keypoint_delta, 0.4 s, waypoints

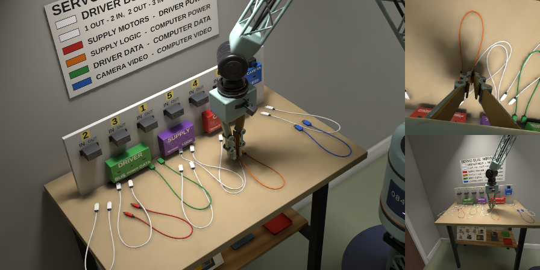R 14 1160 1321, -2 100 2, -80 0 -60, 10. Base. Camera 1198, -5 64 77, 100 8 0

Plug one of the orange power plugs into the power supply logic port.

R470430500492500494508500506 B500500500
